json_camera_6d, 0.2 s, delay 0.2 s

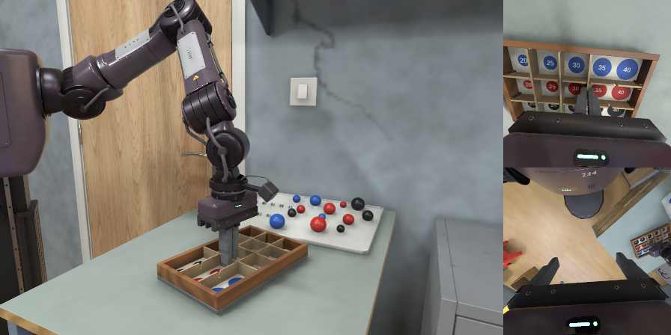R -492 -248 506, -1 98 21, 90 -8 43, 110. L -43 169 654, -1 98 21, -66 15 -74, 2. Base. Camera 336, 1 -98 -21
{"right": {"position": [-0.492, -0.248, 0.506], "rotation": [-0.437, -0.192, 0.879, 0.900, -0.084, 0.429], "gripper": 0.110}, "left": {"position": [-0.043, 0.169, 0.654], "rotation": [0.752, 0.149, -0.643, -0.659, 0.153, -0.736], "gripper": 0.002}, "base": [0.000, 0.000, 0.000]}

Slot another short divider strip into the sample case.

{"right": {"position": [-0.491, -0.248, 0.505], "rotation": [-0.436, -0.192, 0.879, 0.900, -0.084, 0.428], "gripper": 0.110}, "left": {"position": [-0.043, 0.174, 0.655], "rotation": [0.752, 0.144, -0.644, -0.659, 0.146, -0.738], "gripper": 0.012}, "base": [0.000, 0.000, 0.000]}
